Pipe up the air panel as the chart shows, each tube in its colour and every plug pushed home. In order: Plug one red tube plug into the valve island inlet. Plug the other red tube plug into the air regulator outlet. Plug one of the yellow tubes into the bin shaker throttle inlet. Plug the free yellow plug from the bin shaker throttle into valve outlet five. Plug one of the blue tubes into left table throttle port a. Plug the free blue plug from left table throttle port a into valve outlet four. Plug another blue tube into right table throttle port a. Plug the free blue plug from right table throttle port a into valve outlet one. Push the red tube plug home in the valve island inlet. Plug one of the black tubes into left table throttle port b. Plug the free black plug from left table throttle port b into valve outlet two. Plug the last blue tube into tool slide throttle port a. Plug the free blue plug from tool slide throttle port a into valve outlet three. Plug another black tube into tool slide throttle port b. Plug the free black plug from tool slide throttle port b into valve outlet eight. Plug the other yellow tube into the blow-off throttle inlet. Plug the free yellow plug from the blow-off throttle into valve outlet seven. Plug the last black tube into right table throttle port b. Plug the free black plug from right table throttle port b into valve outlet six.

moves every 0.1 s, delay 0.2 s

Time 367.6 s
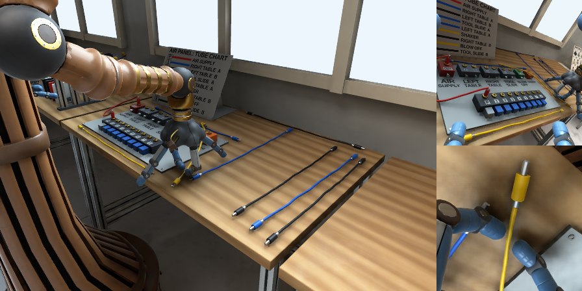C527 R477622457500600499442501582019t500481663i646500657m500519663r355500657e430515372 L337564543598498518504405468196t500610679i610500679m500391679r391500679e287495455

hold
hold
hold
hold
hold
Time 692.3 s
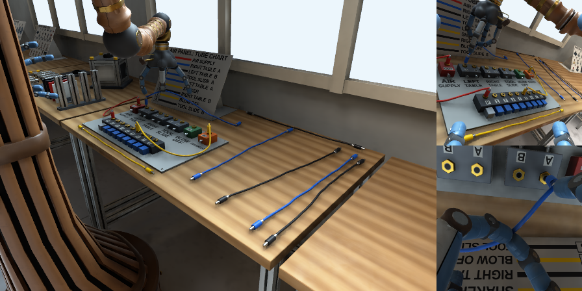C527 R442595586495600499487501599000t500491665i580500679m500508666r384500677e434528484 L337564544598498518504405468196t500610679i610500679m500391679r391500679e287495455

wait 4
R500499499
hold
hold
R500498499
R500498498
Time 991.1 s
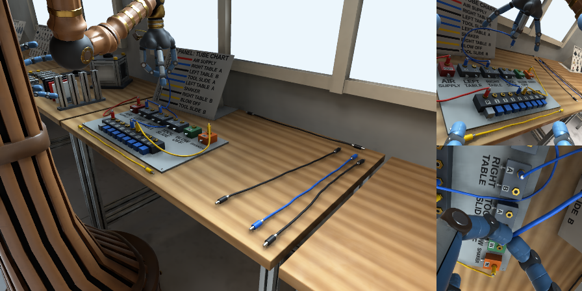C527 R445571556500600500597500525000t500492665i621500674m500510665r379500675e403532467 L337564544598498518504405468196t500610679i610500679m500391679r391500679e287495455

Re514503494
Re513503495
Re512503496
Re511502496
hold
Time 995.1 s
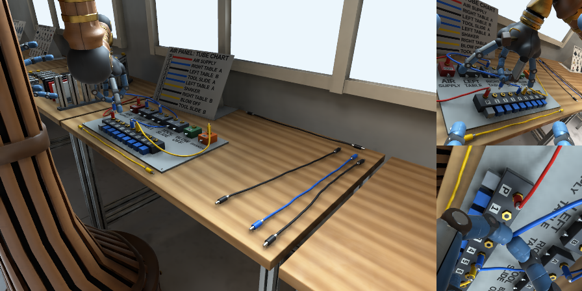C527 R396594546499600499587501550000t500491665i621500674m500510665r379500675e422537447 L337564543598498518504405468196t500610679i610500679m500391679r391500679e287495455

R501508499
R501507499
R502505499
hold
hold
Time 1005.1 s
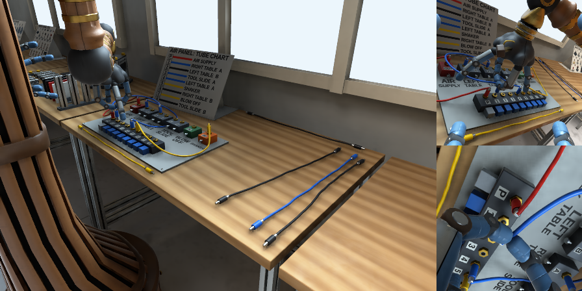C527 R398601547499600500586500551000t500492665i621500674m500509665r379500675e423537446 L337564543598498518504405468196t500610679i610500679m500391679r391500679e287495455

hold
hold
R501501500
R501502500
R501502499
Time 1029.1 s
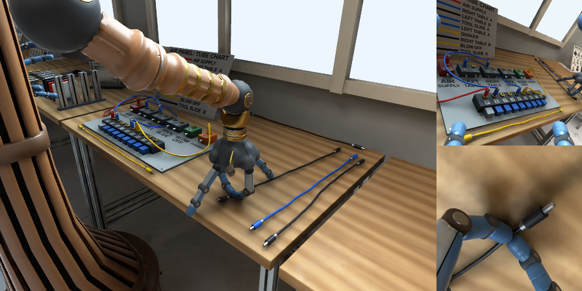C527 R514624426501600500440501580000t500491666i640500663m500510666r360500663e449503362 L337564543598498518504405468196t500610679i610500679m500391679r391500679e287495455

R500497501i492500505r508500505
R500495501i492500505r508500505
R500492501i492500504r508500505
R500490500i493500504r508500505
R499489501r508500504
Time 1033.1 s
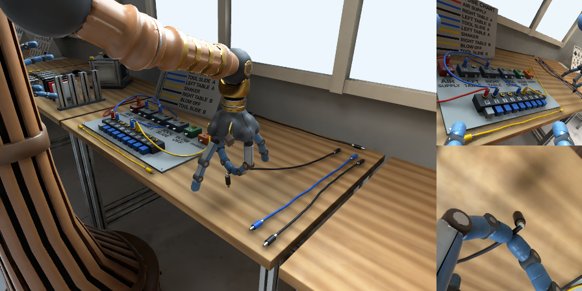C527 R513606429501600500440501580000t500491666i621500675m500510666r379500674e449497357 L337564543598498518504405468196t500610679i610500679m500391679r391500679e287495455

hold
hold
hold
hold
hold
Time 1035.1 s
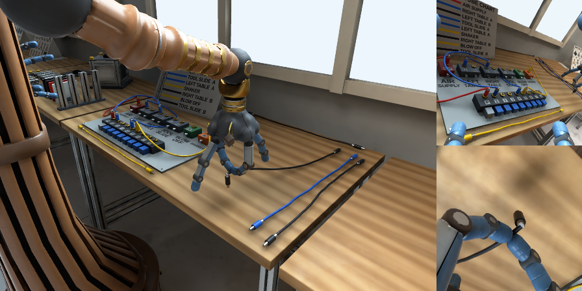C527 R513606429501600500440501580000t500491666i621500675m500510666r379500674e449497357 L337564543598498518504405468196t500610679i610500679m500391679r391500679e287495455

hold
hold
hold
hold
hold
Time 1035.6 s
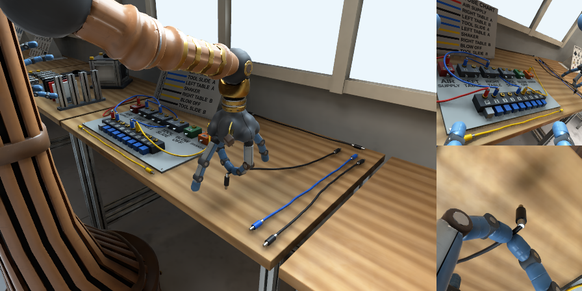C527 R513606429501600500440501580000t500491666i621500675m500510666r379500674e449497357 L337564543598498518504405468196t500610679i610500679m500391679r391500679e287495455

hold
hold
hold
hold
hold
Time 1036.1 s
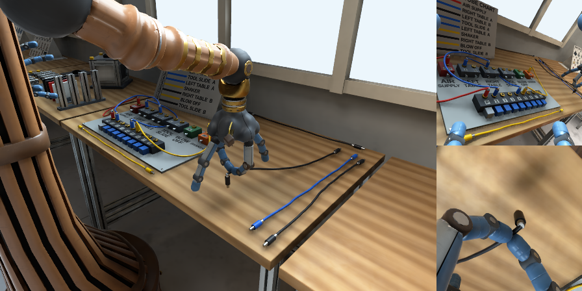C527 R513606429501600500440501580000t500491666i621500675m500510666r379500674e449497357 L337564543598498518504405468196t500610679i610500679m500391679r391500679e287495455

hold
hold
hold
hold
hold
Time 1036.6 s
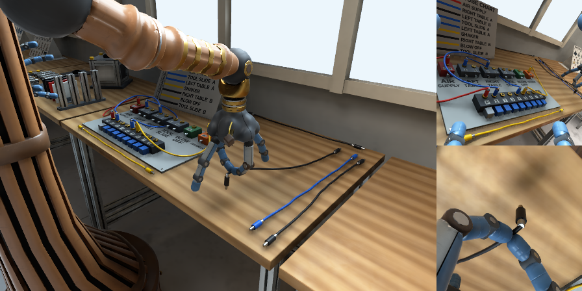C527 R513606429501600500440501580000t500491666i621500675m500510666r379500674e449497357 L337564543598498518504405468196t500610679i610500679m500391679r391500679e287495455

hold
hold
hold
hold
hold
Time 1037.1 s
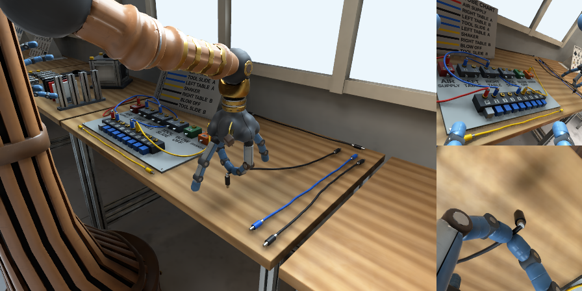C527 R513606429501600500440501580000t500491666i621500675m500510666r379500674e449497357 L337564543598498518504405468196t500610679i610500679m500391679r391500679e287495455

hold
hold
hold
hold
hold
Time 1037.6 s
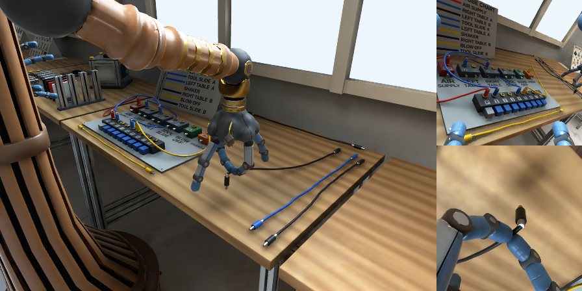C527 R513606429501600500440501580000t500491666i621500675m500510666r379500674e449497357 L337564543598498518504405468196t500610679i610500679m500391679r391500679e287495455

hold
hold
hold
hold
hold
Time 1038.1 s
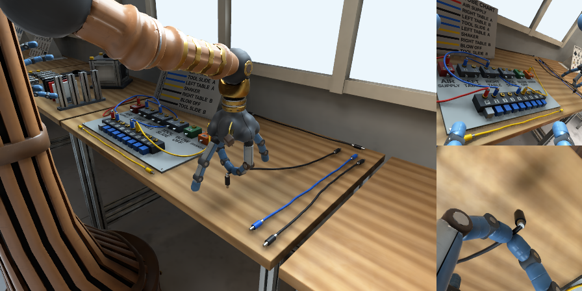C527 R513606429501600500440501580000t500491666i621500675m500510666r379500674e449497357 L337564543598498518504405468196t500610679i610500679m500391679r391500679e287495455

hold
hold
hold
hold
hold
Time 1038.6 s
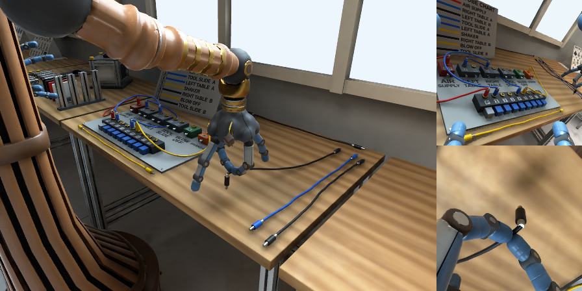C527 R513606429501600500440501580000t500491666i621500675m500510666r379500674e449497357 L337564543598498518504405468196t500610679i610500679m500391679r391500679e287495455

hold
hold
hold
hold
hold
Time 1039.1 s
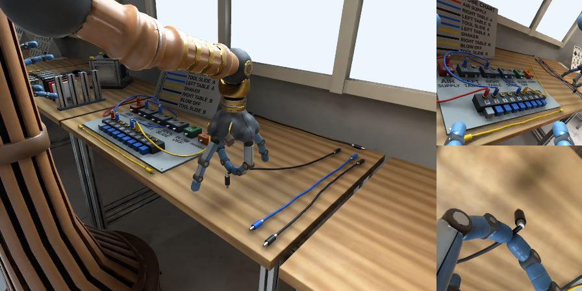C527 R513606429501600500440501580000t500491666i621500675m500510666r379500674e449497357 L337564543598498518504405468196t500610679i610500679m500391679r391500679e287495455

hold
hold
hold
hold
hold
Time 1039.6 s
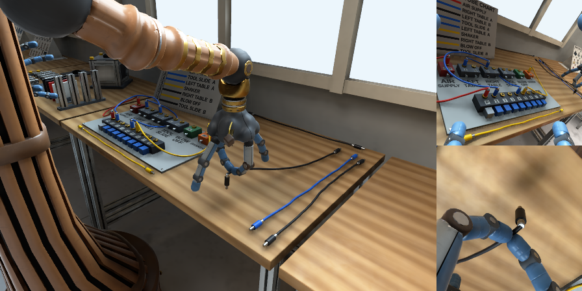C527 R513606429501600500440501580000t500491666i621500675m500510666r379500674e449497357 L337564543598498518504405468196t500610679i610500679m500391679r391500679e287495455

hold
hold
hold
hold
hold
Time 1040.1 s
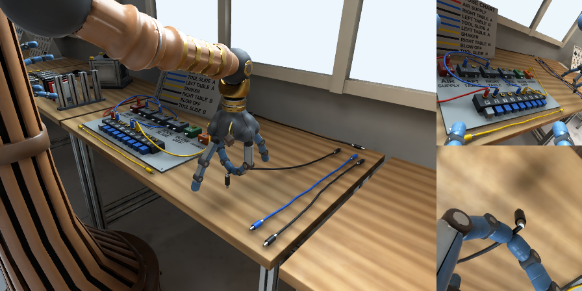C527 R513606429501600500440501580000t500491666i621500675m500510666r379500674e449497357 L337564543598498518504405468196t500610679i610500679m500391679r391500679e287495455

hold
hold
hold
hold
hold
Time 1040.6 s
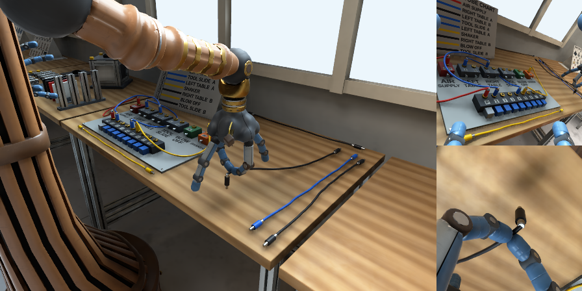C527 R513606429501600500440501580000t500491666i621500675m500510666r379500674e449497357 L337564543598498518504405468196t500610679i610500679m500391679r391500679e287495455

hold
hold
hold
Re497504502
Re490509505
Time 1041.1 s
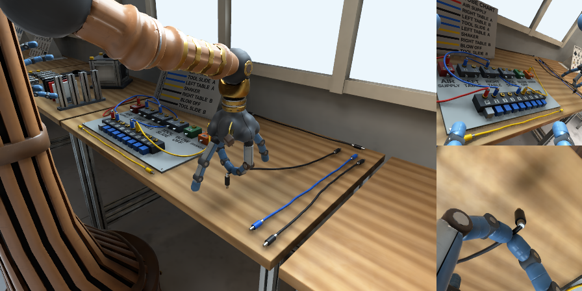C527 R513606429501600500440501580000t500491666i621500675m500510666r379500674e449497357 L337564543598498518504405468196t500610679i610500679m500391679r391500679e287495455

Re485513508
Re483515510
R499498502e484514510
R499494504499501500500
R498489508499503500500
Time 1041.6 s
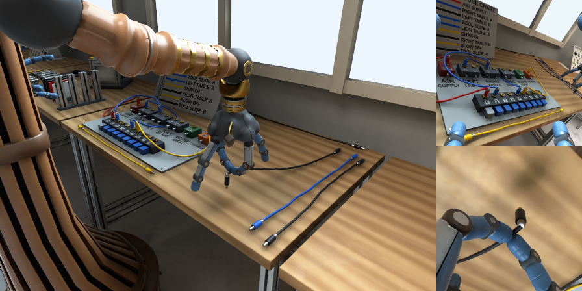C527 R513606429500600500440500580000t500491666i621500675m500510666r379500674e443502360 L337564543598498518504405468196t500610679i610500679m500391679r391500679e287495455

R498483513500505500500
R497478517500506500500
R496478520500507500500
R497479522500507500500
R497480523499506500500
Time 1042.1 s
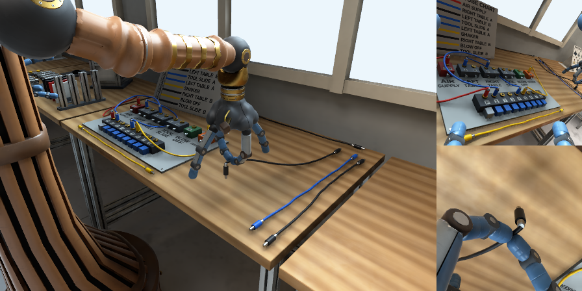C527 R512599434501600500445501584000t500491666i621500675m500510666r379500674e440505363 L337564543598498518504405468196t500610679i610500679m500391679r391500679e287495455

R497482524499506501500e510506509
R497483526500507501500
R497484527500508500500
R497484530500508500500
R497484533500508500500
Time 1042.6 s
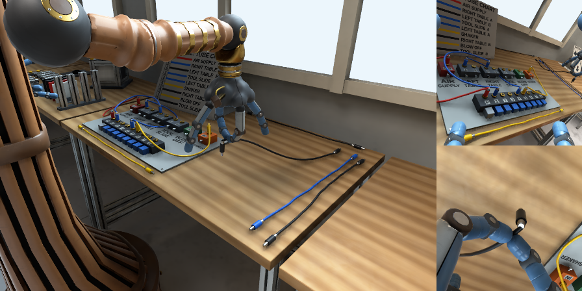C527 R511588446500600499457501590000t500491666i621500675m500510666r379500674e443510368 L337564543598498518504405468196t500610679i610500679m500391679r391500679e287495455

R497485536500509500500
R496486538500509500500e509518530
R495487539499509500500
R495488539499509500500
R495489539500509500500
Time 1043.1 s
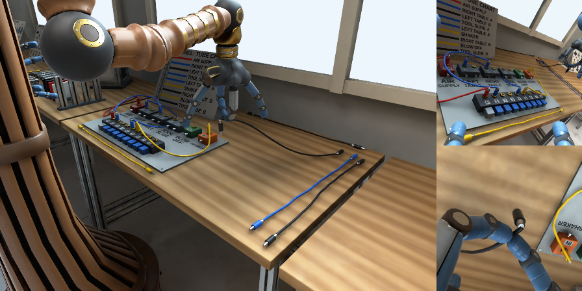C527 R509580464500600500472500596000t500491666i621500675m500510666r379500674e446519382 L337564543598498518504405468196t500610679i610500679m500391679r391500679e287495455

R495492539500509500500
R494495539500509499500
R494498539500509499500
R493499538500510499500
R492499537500510500500
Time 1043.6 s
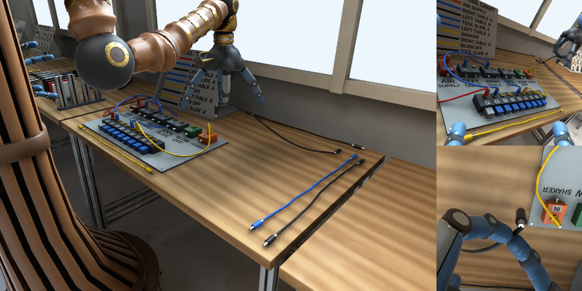C527 R507575485499600499489501599000t500491666i621500675m500510666r379500674e448529403 L337564543598498518504405468196t500610679i610500679m500391679r391500679e287495455

R492500538500510499500e483512547
R491500538500509499500
R490500538500509499500
R489499537500510499500
R490499533500509499500
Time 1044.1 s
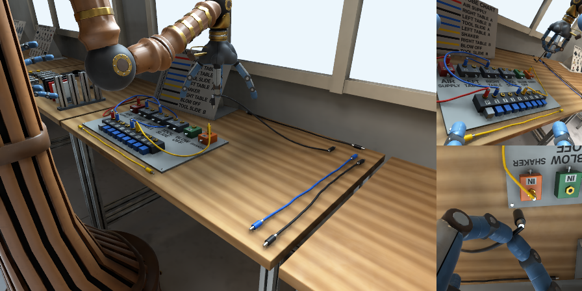C527 R503575505499600499508501600000t500491666i621500675m500510666r379500674e441536428 L337564543598498519504405468196t500610679i610500679m500391679r391500679e287495455

R490499528500508499500e465498551
R490499527500507499500
R488500529500507499500
R486500530499507499500
R483500531499505499500
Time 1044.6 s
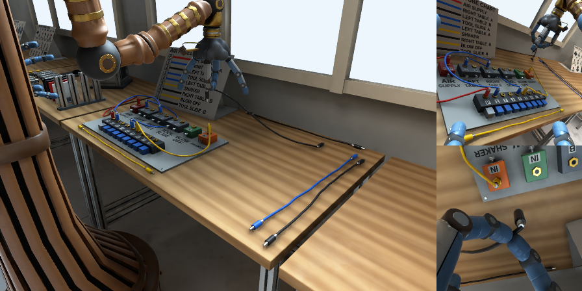C527 R497575523498600500524501597000t500491666i621500675m500510666r379500674e423536457 L337564544598498519504405468196t500610679i610500679m500391679r391500679e287495455

R480501530500504499500e484495519
R477503529501504499500
R480502523501503499500
R489501511
hold
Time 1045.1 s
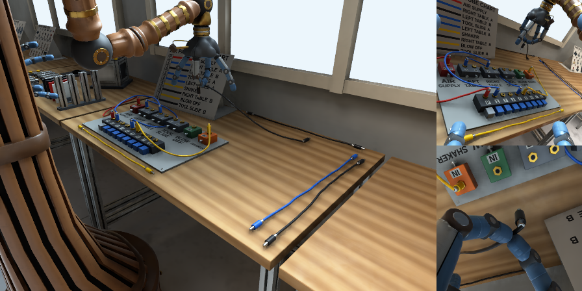C527 R487576540499600499534501594000t500491666i621500675m500510666r379500674e415533471 L337564544598498518504405468196t500610679i610500679m500391679r391500679e287495455

hold
hold
hold
hold
R501500498
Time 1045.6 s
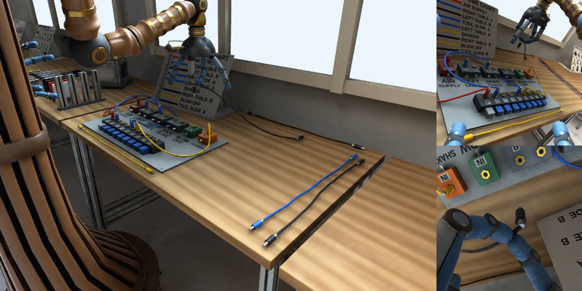C527 R484576543500600500535500594000t500491666i621500675m500510666r379500674e414532471 L337564543598498518504405468196t500610679i610500679m500391679r391500679e287495455

R501500497
hold
R500499499
hold
hold
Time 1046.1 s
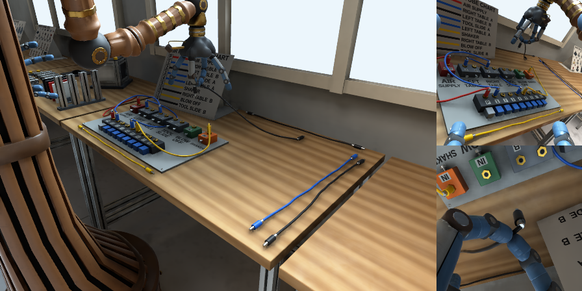C527 R484576542500600500535500594000t500491666i621500675m500510666r379500674e414533471 L337564544598498518504405468196t500610679i610500679m500391679r391500679e287495455

hold
hold
R489501510500502500500
R478503522500504500500e486494513
R472503526500504500500
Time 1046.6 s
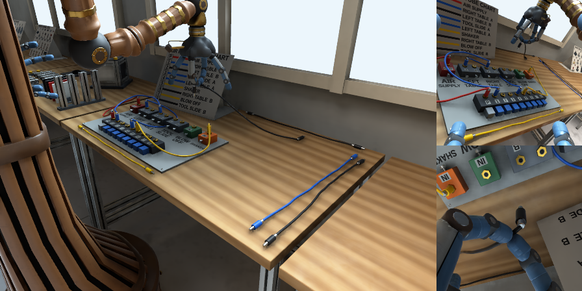C527 R484576542500600500535500594000t500491666i621500675m500510666r379500674e414532471 L337564544598498518504405468196t500610679i610500679m500391679r391500679e287495455

R472503524500504500500
R473503522500504500500
R475503519500504500500
R477502516e487495507
R477502514500499500500
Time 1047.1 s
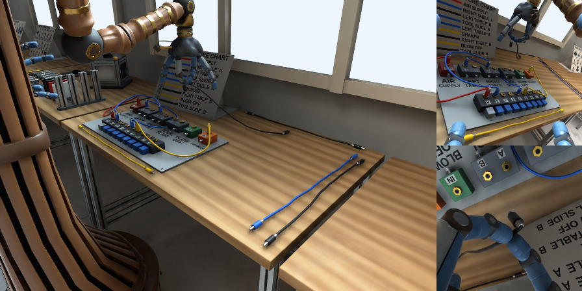C527 R471578555500600499542501591000t500491666i621500675m501510666r379500674e407530477 L337564544598498518504405468196t500610679i610500679m500391679r391500679e287495455

R477503514501498500500
R478503514501497500500
R478503514
R478503513500498500500
R478503512500497500500e490496504
